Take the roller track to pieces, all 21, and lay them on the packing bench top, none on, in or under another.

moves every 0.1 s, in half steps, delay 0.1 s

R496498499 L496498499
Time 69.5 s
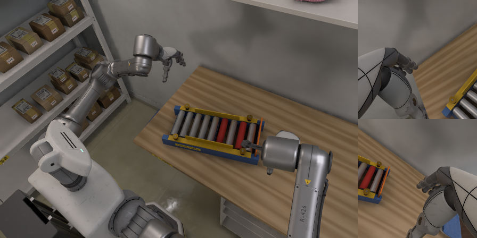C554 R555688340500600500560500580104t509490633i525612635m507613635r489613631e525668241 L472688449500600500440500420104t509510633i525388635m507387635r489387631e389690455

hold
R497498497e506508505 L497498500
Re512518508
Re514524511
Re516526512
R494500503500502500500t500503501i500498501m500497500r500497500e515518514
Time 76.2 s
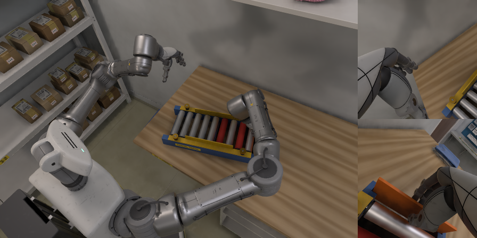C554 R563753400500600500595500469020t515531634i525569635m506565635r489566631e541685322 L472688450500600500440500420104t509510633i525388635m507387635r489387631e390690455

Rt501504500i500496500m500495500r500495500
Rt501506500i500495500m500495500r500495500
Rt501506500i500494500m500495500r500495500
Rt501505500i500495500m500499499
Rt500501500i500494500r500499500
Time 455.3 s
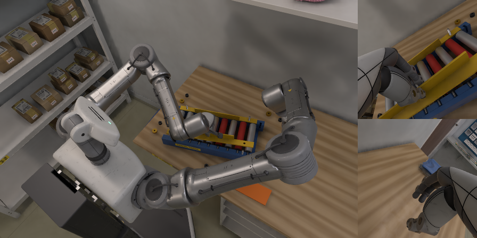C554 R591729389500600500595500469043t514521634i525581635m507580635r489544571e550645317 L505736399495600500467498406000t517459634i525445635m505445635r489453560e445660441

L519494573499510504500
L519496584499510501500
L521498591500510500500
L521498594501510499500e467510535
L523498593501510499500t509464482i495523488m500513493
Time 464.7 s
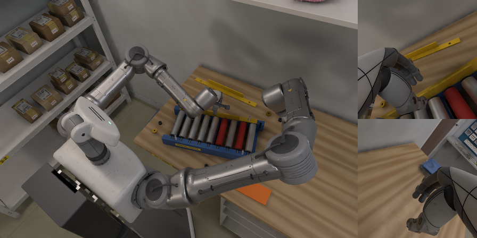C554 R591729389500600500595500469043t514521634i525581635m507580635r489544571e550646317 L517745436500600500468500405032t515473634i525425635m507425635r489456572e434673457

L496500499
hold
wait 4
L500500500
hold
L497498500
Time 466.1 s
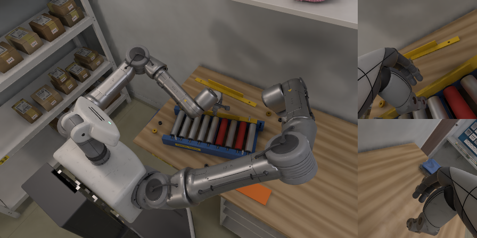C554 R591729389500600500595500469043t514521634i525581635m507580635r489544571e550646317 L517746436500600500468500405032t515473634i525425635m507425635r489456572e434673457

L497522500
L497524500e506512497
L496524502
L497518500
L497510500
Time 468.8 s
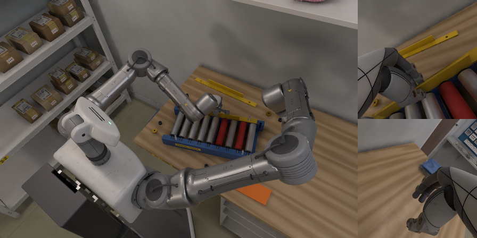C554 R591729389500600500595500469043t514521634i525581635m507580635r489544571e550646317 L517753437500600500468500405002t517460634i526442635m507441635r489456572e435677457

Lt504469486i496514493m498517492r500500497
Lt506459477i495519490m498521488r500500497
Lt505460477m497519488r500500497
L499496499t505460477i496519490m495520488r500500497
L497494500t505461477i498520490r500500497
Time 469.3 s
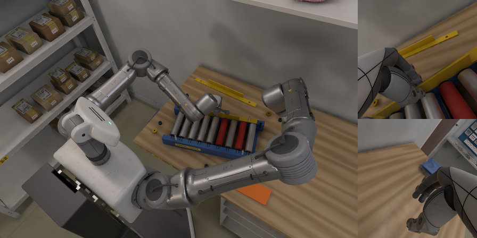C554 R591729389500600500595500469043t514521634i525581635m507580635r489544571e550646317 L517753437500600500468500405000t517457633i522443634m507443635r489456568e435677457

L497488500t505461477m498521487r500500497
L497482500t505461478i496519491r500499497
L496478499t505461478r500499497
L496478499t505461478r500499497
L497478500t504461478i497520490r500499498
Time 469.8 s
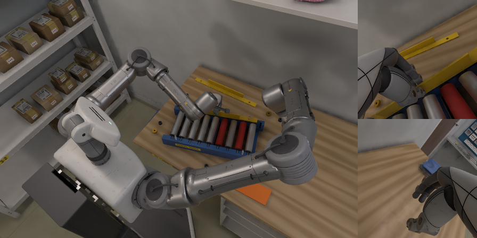C554 R591729389500600500595500469043t514521634i525581635m507580635r489544571e550646317 L517750437500600500468500405000t517457633i523443635m507443635r489455562e434675457

L497478500t504461478m498522487
L497476497t504461478r500499499
L497476497t504461478i496519490
L497476497t504461478
L497476497t504461478
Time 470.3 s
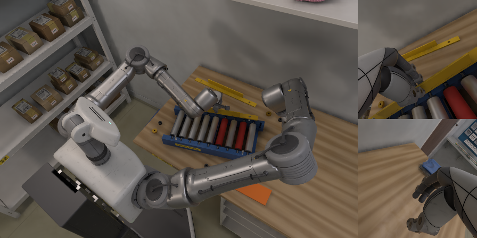C554 R591729389500600500595500469043t514521634i525581635m507580635r489544571e550646317 L517745437500600500468500405000t517457633i524443635m507443635r489454560e434673457

L496478499t504461478
L497480500t503461478m498522486
L497480500500498500500t503461478
L497478500t503461478i498521490
L496480499t503462479i498523489m498519488
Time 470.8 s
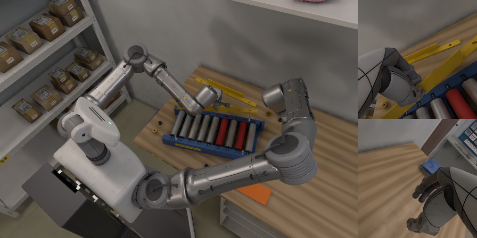C554 R591729389500600500595500469043t514521634i525581635m507580635r489544571e550646317 L517740437500600500469500405000t517457633i522441635m506445635r489454560e433670457

L496486499t503462479i497522489
L497490500t502461478m498520487
Lt502461478i496519490
L497496500t502461478i495518491m497521486
Lt502462479
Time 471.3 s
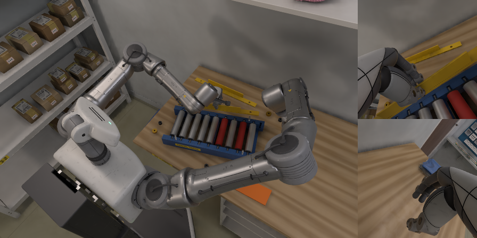C554 R591729389500600500595500469043t514521634i525581635m507580635r489544571e550646317 L517738437500600500469500405000t517457633i525443635m507444636r489454560e433669457

Lt502462479i499522489
L497496500503502500500t502462479i500524488m498518488e503496497
L499496504506506500500t501462479
L500496514510514498500t501462479i497521490m498520487
L501496528513520495500t501462479i495517492m497522486
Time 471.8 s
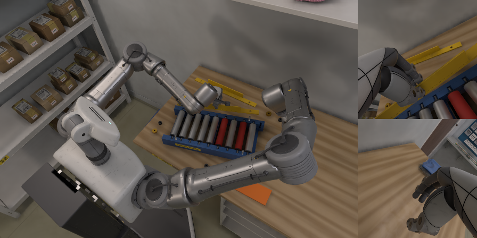C554 R591729389500600500595500469043t514521634i525581635m507580635r489544571e550646317 L517738437500600502467502406000t517457633i526444635m507444635r489454560e433668456

L501498545513524495500t501462479
L502500559510526498500t501462479i495518491
L502502571507524498500t501462479i494516492e461506529
L504506575503524497500t501461478i492514493
L502508576500524497500t501462478m497523484
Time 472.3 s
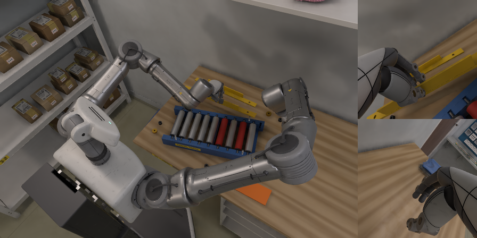C554 R591729389500600500595500469043t514521634i525581635m507580635r489544571e550646317 L519739450503599511448511415000t517457633i528444635m507443636r489454560e426669462

L502508579499524499500t501463479i497521489m497521485
L502508576499522499500t500464480i496524488m498520487e465516522
L499512568500518497500t500464480i495522490
L502522551501514499500t500463480i495518492m498522486
L502538532501508499500t500463479m498522485
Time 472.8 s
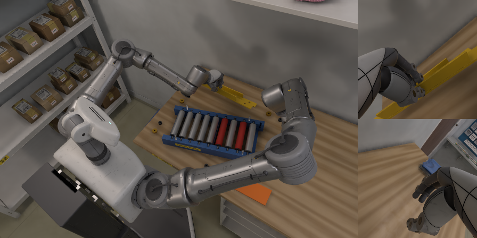C554 R591729389500600500595500469043t514521634i525581635m507580635r489544571e550646317 L521742470505599510432510427000t517457633i527443635m507444636r489454560e415673469

L505554515500504497500t500462479i493516492
L503558508t501462479i492513493e510544501
L500554506t501462479i492514493
L497546503500500500500t501462479i493517492
L499538501t501463480i494520491
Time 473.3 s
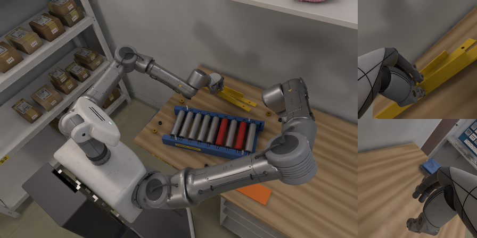C554 R591729389500600500595500469043t514521634i525581635m507580635r489544571e550646316 L522757475506599509429511430000t517457633i527441635m506444635r489454560e416684470

L499530501t500463480i494521490m498521486
L497518500t500463480
L497510500t500463480i497523489
L497504500t500463480i498524488m498519487
Lt500463480i497523488m498520487
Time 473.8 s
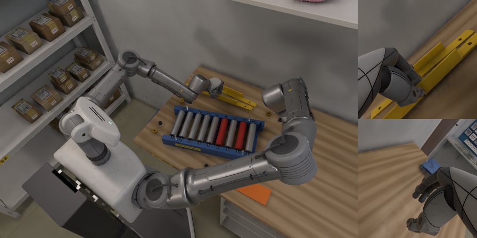C554 R591729389500600500595500469043t514521634i525581635m507580635r489544571e550646316 L522764476506599509429511430000t517457633i524442636m507445635r489454560e417689470

Lt500463480i496521490
Lt500463479i496520490
Lt500463479
Lt499463480i497521489
L497500500t499463480i497522489
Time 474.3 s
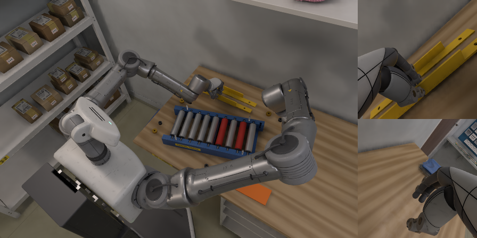C554 R591729389500600500595500469043t514521634i525581635m507580635r489544571e550646316 L522764476506599509429511430000t517457633i523442635m507445635r489454560e417689470

L497502500t499463480
L496504499t499463480i496521490
L496504499t499463480i495519491m498521486
L496504499t499463480i495518491
L499502499t499463480
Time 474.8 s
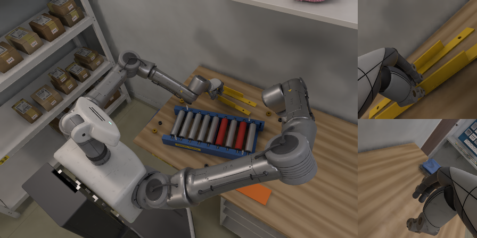C554 R591729389500600500595500469043t514521634i525581635m507580635r489544571e550646316 L522765476506599509429511430000t517457633i526443635m507444635r489454560e417690470

L499498499t499463480
Lt499463480
Lt498463480
Lt498463480
L497498500t498480492i497509496m499512493
Lt500499500i500501500m500501500
Lt500501500i500499500m500499500
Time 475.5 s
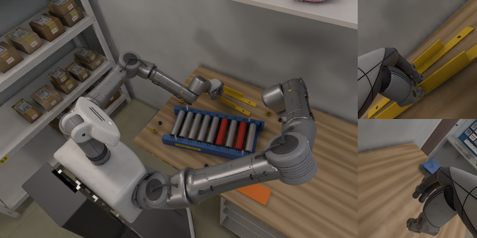C554 R591729389500600500595500469043t514521634i525581635m507580635r489544571e550646316 L522766476506599509429511430000t517457633i526443635m507444635r489454560e417690470

hold
Lt500499499i500499499m500500499
Lt500500499m500499499
Lt500503499i500495500m500495499r500500501
Lt499508500i500492501m500489500r500502505
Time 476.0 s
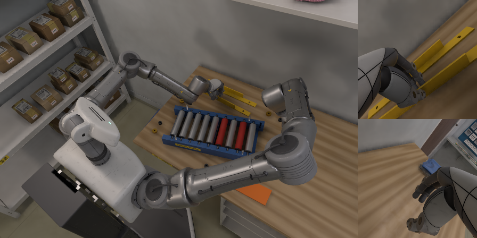C554 R591729389500600500595500469043t514521634i525581635m507580635r489544571e550646317 L522766476506599509429511430003t517460634i527440635m507442635r489454560e417690470

Lt498511500i499490500m500488500r500501506
Lt498510501i499490500m500489500r500501506
Lt499505501m500494500r500501506
hold
Lr500501503
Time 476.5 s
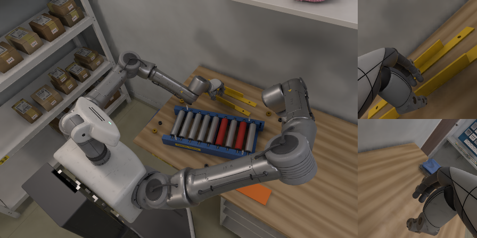C554 R591729389500600500595500469043t514521634i525581635m507580635r489544571e550646317 L522766476506599509429511430030t515473634i526427635m507427635r489456568e417690470

hold
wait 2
L496492499
L496484499e503488500
L496470499
L496458499
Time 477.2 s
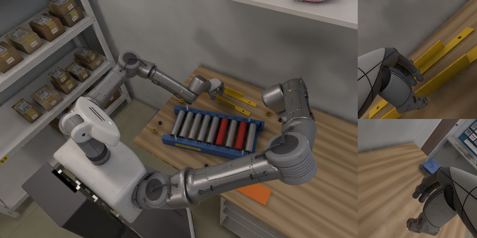C554 R591729389500600500595500469043t514521634i525581635m507580635r489544571e550644317 L522764476506599509429511430030t515473634i526426635m507426635r489457571e417687470

L490446502
L485430505e483452503
L471420508
L459416511
L441426516499498501500e445446514
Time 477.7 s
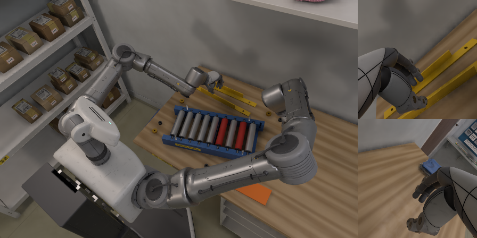C554 R591729389500600500595500469043t514521634i525581635m507580635r489544571e550646317 L518748477506599510429511430030t515473634i526426635m507426635r489457571e409675472

L423448518496496502500
L412464524496496502500
L405472531497496503500e417474515
L401474533496496504500
L401472533496494504500
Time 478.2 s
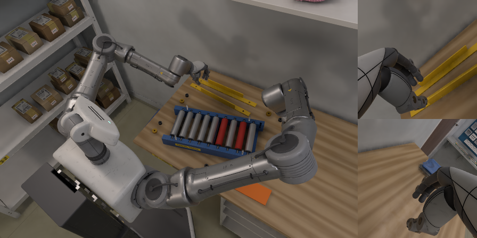C554 R591729389500600500595500469043t514521634i525581635m507580635r489544571e550646317 L497736483505600508431509428030t515473634i526426635m507426635r489457571e388666477

L399472531494494503500e410476503
L398474530
L396476531497496503500
L399476534496494504500
L401474533494494503500e415480483
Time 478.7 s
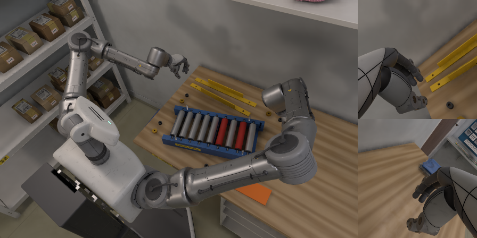C554 R591729389500600500595500469043t514521634i525581635m507580635r489544571e550646317 L474730491504600505434506425030t515473634i526426635m507426635r489457571e367662477

L402472531494496503500
L402470531497496503500
L402472534497494503500
L406474532496494504500
L416478528496496504500
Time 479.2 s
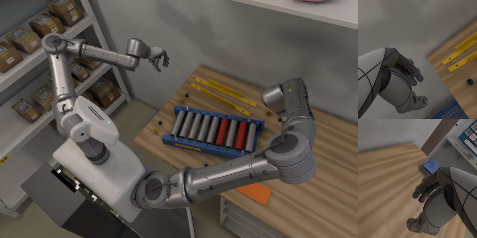C554 R591729389500600500595500469043t514521634i525581635m507580635r489544571e550646317 L446722501501600502438502422030t515473634i526426635m507426635r489457571e338658469

L437484517e457492476
L459490511499498501500
L480494503
hold
hold
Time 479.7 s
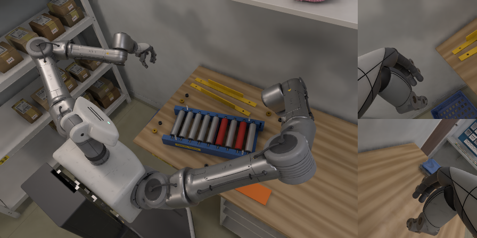C554 R591729389500600500595500469043t514521634i525581635m507580635r489544571e550646317 L434720504500600500439500421030t515473634i526426635m507426635r489457571e330657465

hold
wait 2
L500498497
hold
L500498497
hold
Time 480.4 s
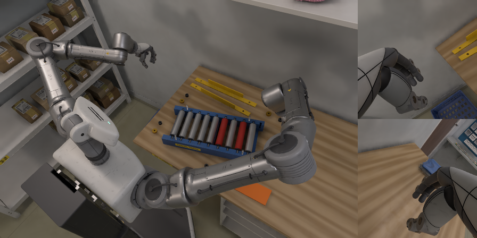C554 R591729389500600500595500469043t514521634i525581635m507580635r489544571e550646317 L434720504500600500439500420030t515473634i526426635m507426635r489457571e331657465

hold
R492504500502500504500t500501500i500499500m500499500
R482510505505500510500t500504500m500498500
R469520509506500517500t500501500m500499500
R457526514509500525500
R450532516509500531500
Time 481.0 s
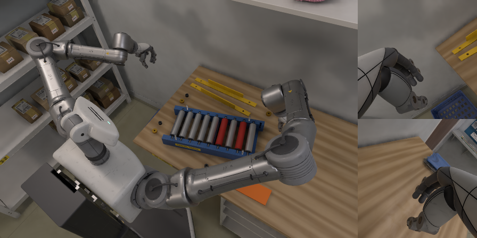C554 R586732391491600503595510469040t514523634i525580635m507579635r489544571e551647317 L434720504500600500439500420030t515473634i526426635m507426635r489457571e331657465

R447534513511500532500
R445536514512500534500
R445538517512500534500
R447538519511500532500
R448540517509500531500
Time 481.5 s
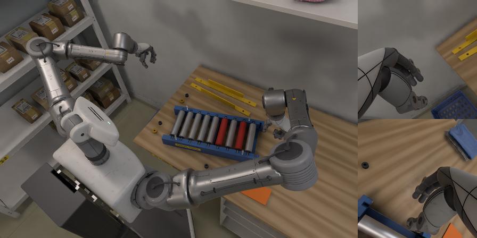C554 R570743396461591513586542472041t514523634i525580635m507579635r489544571e554655316 L434720504500600500439500420030t515473634i526426635m507426635r489457571e331657465

R455538513508500524500 L499498499
R462536508508500515500e506518511
R472532506
R479528505
R484520502
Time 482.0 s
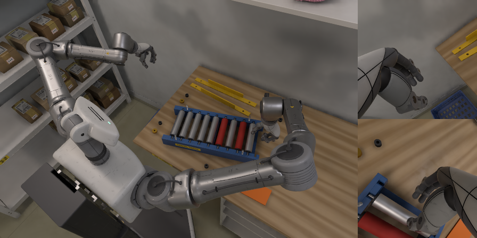C554 R561752399450585517581553474041t514523634i525580635m507579635r489544571e555659317 L434719504500600500439500420030t515473634i526426635m507426635r489457571e331657465

R492512500499500501500
R496504499
hold
R499498499
hold
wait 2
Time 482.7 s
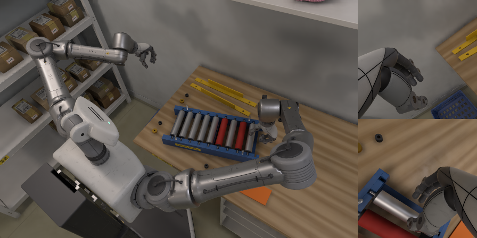C554 R560754400449585517580553474041t514523634i525580635m507579635r489544571e556661319 L434719504500600500439500420030t515473634i526426635m507426635r489457571e331657465

R496502499
R493506499
R487512502
R483516503
R480520503
R482520502
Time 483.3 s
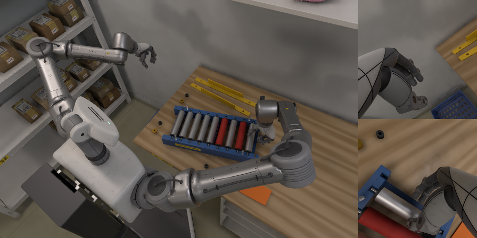C554 R557757400449585517580553474041t514523634i525580635m507579635r489544571e556662321 L434719504500600500439500420030t515473634i526426635m507426635r489457571e331657465

R487516502
R490510502
hold
hold
hold
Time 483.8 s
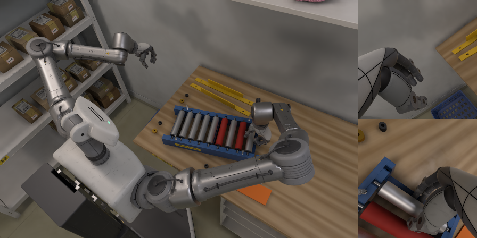C554 R554761401449585517580553474040t514523634i525580635m507579635r489544571e556663322 L434720504500600500439500420030t515473634i526426635m507426635r489457571e331657465

Rt500503500i500497500m500497500
Rt501504500i500496500m500495500
Rt501504500i500496500
Rt501504500i500496500m500495500
Rt501504500i500496500m500495500
Ri500496500m499500500
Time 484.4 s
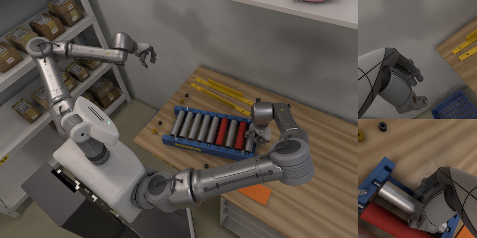C554 R554761401449585517580553474030t515528634i525574635m507573636r489544571e556663322 L434720504500600500439500420030t515473634i526426635m507426635r489457571e331657465

Rt500504499i500498500m500498499
Rt501514496i499494498m500492497r500500498
Rt502524492i499489496m500487495r500500497
Rt502527491i499487496m499486495r500500497
Rt502526491i499487496m499486495r500500497
Rt502526491r500500497
Rt502526491r500500497
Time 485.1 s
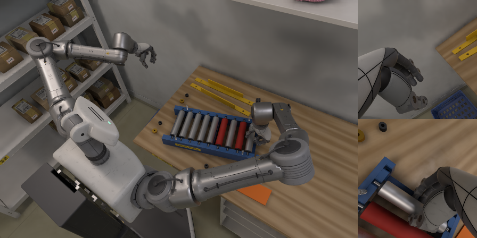C554 R554761401449585517580553474026t515530634i526572635m507572635r489544567e556663322 L434720504500600500439500420030t515473634i526426635m507426635r489457571e331657465

Rt502526491r500501497
Rt502526491r500501497
Rt502526491r500501497
Rt502526491
R500494500t502526491r500501498
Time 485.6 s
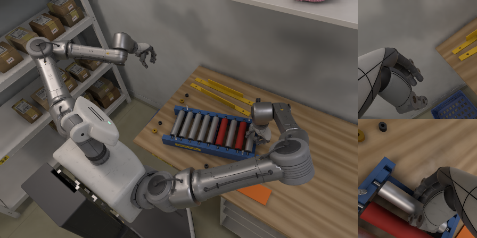C554 R554761401449585517580553474026t515530634i526572635m507572635r489545562e556663322 L434720504500600500439500420030t515473634i526426635m507426635r489457571e331657465

R501490499t502526491
R501484499t502526491r500501499
R499480499t502526491
R499474499t502526491
R499470499t502526491
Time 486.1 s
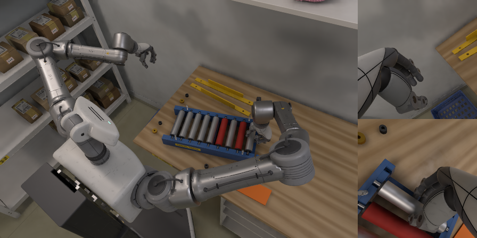C554 R555758401449585517580553474026t515530634i526572635m507572635r489546560e556662321 L434720504500600500439500420030t515473634i526426635m507426635r489457571e331657465

R500462497t502526491
R500458497t502526491
R500464497t502526491
R499474499t502526491
Rt502526491
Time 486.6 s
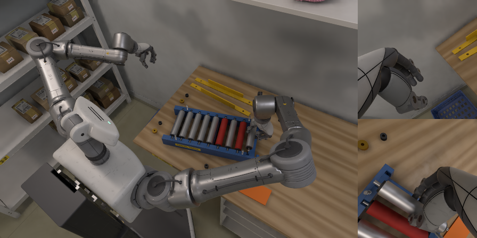C554 R555750401450585517580553474026t515530634i526572635m507572635r489546560e555659319 L434719504500600500439500420030t515473634i526426635m507426635r489457571e331657465

Rt502526491
Rt502526491
R499496499t502526491
R501496499t502526491
R508494494500500497500t502526491e499494504
R521492487498502496500t502526491
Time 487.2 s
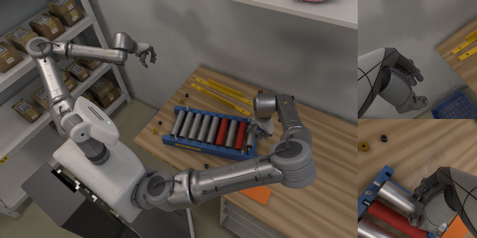C554 R556748401450585517581553473026t515530634i526572635m507572635r489546560e555658318 L434719504500600500439500420030t515473634i526426635m507426635r489457571e331657465

R545486476498504493500t502526491
R565482466497506489500t502526491
R578480458495506487500t502526491
R581480455494508486500t502526491
R582484454495508485500t502526491e498494484
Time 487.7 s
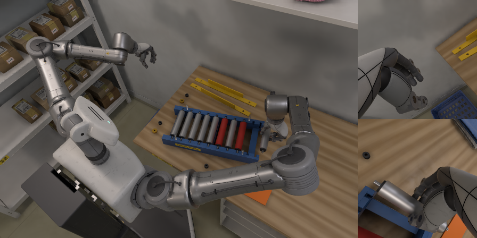C554 R571745393457589516583546469026t515530634i526572635m507572635r489546560e555657313 L434719504500600500439500420030t515473634i526426635m507426635r489457571e331657465

R579488454495508485500t501526491
R581494455492508485500t501526491
R582500457491510486500t501526491
R584502458491510486500t501526491
R584502458492510485500t501526491
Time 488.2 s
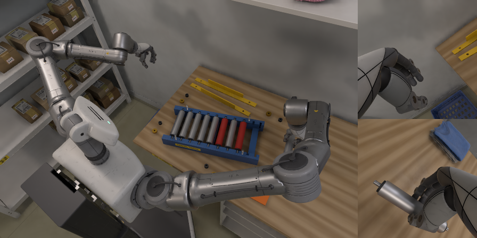C554 R596744381471595513585532458026t515530634i526572635m507572635r489546560e555657309 L434719504500600500439500420030t515473634i526426635m507426635r489457571e331656466

R582500457492508485500t501526491e502506513
R582500454492508485500t501526491
R584500455491510483500t501526491
R586504455491510483500t501526491
R585504456492510485500t501526491
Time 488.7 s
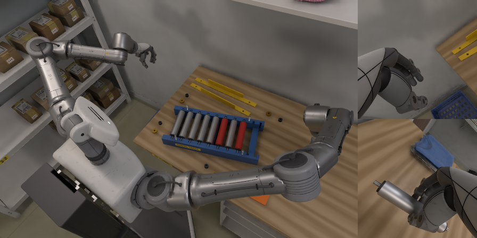C554 R617745370483598508585519450026t515530634i526572635m507572635r489546560e555659310 L434719504500600500439500420030t515473634i526426635m507426635r489457571e331657465

R585502456492510485500t501526491i498487497
R584502458492508485500t501526491
R584504458492508485500t501526491
R572514461494508486500t501526491i498487496
R556526470495506487500t501526491
